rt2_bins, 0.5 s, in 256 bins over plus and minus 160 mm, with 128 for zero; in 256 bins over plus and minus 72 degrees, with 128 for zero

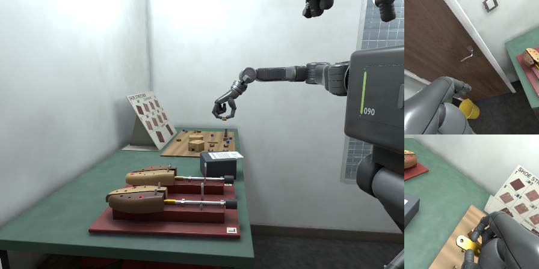R 332 -572 169, 2 13 -99, 99 -16 0, 7, tips 18 31 107, 18 61 108, 6 45 63, -10 43 56, -22 42 50. L 355 223 445, 0 0 -100, -100 -10 0, 96, tips 15 12 123, 21 -106 124, 4 -106 125, -13 -107 122, -28 -104 102. Base. Camera 604 560 361, -15 -96 -22, -99 15 0

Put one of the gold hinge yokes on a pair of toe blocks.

0 182 202 118 128 128 127 255 128 128 128 128 128 128 128 128 128 128 128 128 128 128 128 129 128 128 128 128 128 0 128 128 128 128 128 128 128 128 128 128 128 128 128 128 128 128 128 128
